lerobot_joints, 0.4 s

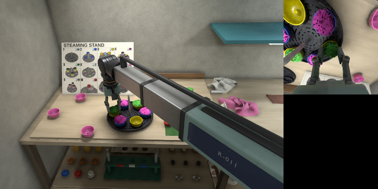R joints 30 88 161 165 0 -88 18, 729 -395 868, 0 1 -100, 74 67 0, 40. Torso joints 630. Base. Camera 272 268 1456, 35 -76 -55, -91 -40 -3
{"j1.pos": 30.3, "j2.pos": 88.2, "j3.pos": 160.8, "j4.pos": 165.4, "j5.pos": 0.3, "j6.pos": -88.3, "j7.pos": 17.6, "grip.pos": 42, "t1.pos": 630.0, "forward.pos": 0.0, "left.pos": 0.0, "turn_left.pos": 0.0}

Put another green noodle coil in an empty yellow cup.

{"j1.pos": 30.4, "j2.pos": 87.7, "j3.pos": 160.6, "j4.pos": 165.3, "j5.pos": 0.3, "j6.pos": -87.8, "j7.pos": 17.5, "grip.pos": 38, "t1.pos": 630.0, "forward.pos": 0.0, "left.pos": 0.1, "turn_left.pos": 0.0}
